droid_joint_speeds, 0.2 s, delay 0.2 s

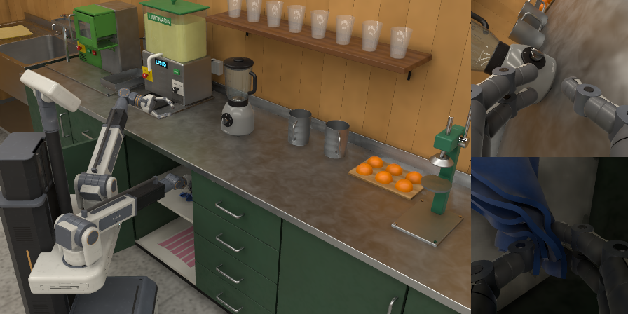R joints -56 82 180 11 -25 -12, 478 506 611, 40 74 -54, 26 47 84, 2, tips 0 -11 146, 12 8 146, -12 9 147. L joints 79 120 85 84 -101 -30, 364 528 1032, 94 -30 -18, -30 -45 -84, 20, tips 0 19 146, 12 -18 146, -12 -18 146. Torso joints 317. Camera 628 -1809 2073, 2 87 -49, 100 -2 1

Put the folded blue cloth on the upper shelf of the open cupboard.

[0.05, -0.04, -0.002, -0.08, 0.04, 0.09, 1.00, 0.000, 0.000, 0.000, 0.000, 0.000, 0.000, 0.000, 0.000, 0.000, 0.00, 0.00, 0.000, 0.00, 0.00, 0.00, 0.84, 0.000, 0.000, 0.000, 0.000, 0.000, 0.000, 0.000, 0.000, 0.000, 0.000]
